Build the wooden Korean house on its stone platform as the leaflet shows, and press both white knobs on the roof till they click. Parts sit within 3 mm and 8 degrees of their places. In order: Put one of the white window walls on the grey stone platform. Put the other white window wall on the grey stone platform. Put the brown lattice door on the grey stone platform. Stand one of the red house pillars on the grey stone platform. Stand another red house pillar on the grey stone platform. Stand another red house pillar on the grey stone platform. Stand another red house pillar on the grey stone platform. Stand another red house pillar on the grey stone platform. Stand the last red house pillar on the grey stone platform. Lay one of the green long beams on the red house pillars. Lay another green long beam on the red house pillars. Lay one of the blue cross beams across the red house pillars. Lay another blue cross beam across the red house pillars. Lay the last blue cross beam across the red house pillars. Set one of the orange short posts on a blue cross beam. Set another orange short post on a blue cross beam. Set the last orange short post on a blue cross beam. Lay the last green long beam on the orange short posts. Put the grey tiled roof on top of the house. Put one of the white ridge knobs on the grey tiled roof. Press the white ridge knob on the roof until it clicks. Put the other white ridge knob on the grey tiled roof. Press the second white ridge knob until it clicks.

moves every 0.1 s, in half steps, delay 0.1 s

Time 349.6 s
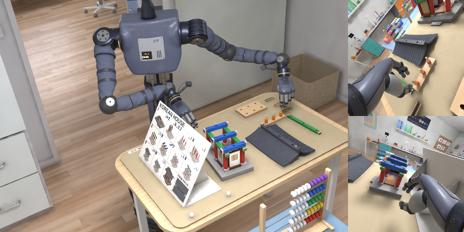C533 R498783667540588475519466408031t515524624i524570626m506570626r490540566l479539560e401746668 L614789707499600500500500600025t515472624i523431625m506432624r490460566l479460559e554744777

L500540500
L498532500r500500501l500500501
L498530500
L500524500
L500516500
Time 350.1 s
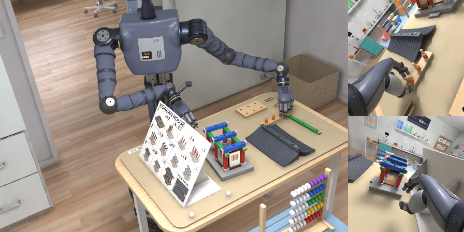C533 R498783667540588475519466408031t515524624i524570626m506570626r490540566l479539560e401746668 L614801707499600500500500600028t515475624i524431626m506432625r490460566l479461560e552747774

hold
L500502500
hold
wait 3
Lt500491500i500510500m500508500
Lt500497499i499503499m500501499
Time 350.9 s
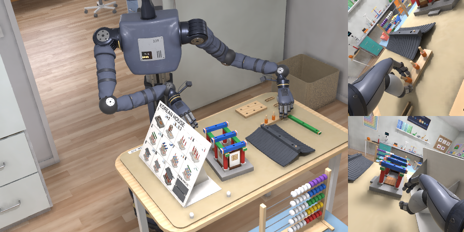C533 R498783667540588475519466408031t515524624i524570626m506570626r490540566l479539560e401746668 L614803707499600500500500600028t515475625i524431626m506432625r490460566l478461560e552748774

Lt500493499i499505499m500503499r500500498l500500498
Lt500496500i500506499m500505500r500500499l501500500
Lt500498500i500504500m500504500r500500501
Lt500498500i500504500m500504500r500500501l500500501
Lt500501500i499500500m500502500
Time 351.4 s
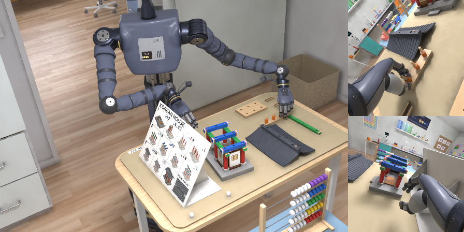C533 R498783667540588475519466408031t515524624i524570626m506570626r490540566l479539560e401746668 L614803707499600500500500600013t515468624i524440625m506439625r490460566l479461559e552748774

Lt500496499i500502499m500501500r500500499l500500499
Lr500500497l500500498
Ll501500497
Li499502500r500500497
Lr500500497l500499498
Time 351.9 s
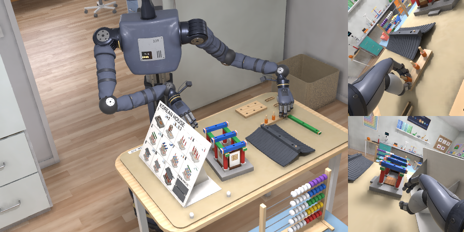C533 R498783667540588475519466408031t515524624i524570626m506570626r490540566l479539560e401746668 L614803707499600500500500600011t515467624i524440625m506440625r490460564l479461558e552748774

Lr500499498
L500498500i500503499m500501500r500499498
L500494500l500500499
L500488500
L498482500t501497500
